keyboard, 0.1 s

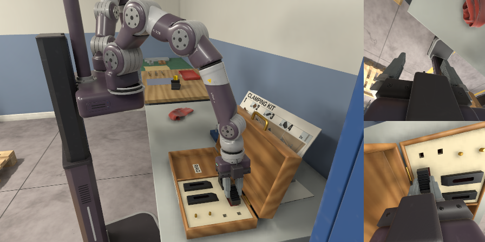R 155 506 586, 7 100 -4, -98 6 -17, 28. L -297 318 1422, 0 100 1, 59 1 -81, 94. Base. Camera 572, -1 40 91, 100 1 0

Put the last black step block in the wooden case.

R> a1 f2 x10
